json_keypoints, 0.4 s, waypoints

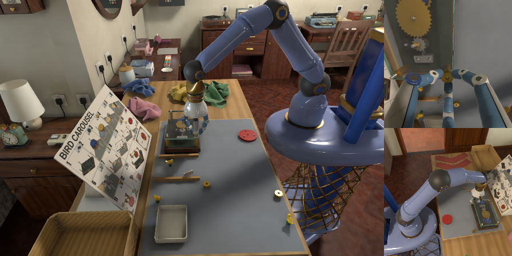R 541 119 100, 0 0 -100, -85 53 0, 19, tips 0 -19 146, 14 8 146, -14 9 146. Base. Camera 556 849 648, 0 -81 -58, -100 2 -3
{"arm": {"points": [541.2, 119.6, 220.1, 557.6, 109.0, 100.1, 524.7, 129.6, 100.1], "thumb": [0.0, -19.1, 146.4], "index": [14.0, 8.3, 146.1], "middle": [-14.3, 9.1, 146.5]}, "base": [0.0, 0.0, 0.000]}

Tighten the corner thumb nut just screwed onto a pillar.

{"arm": {"points": [541.4, 119.8, 219.2, 548.2, 109.9, 99.2, 534.2, 129.2, 99.2], "thumb": [0.0, -11.1, 143.4], "index": [5.3, 3.3, 141.4], "middle": [-5.3, 2.2, 141.3]}, "base": [0.0, -0.1, 0.000]}
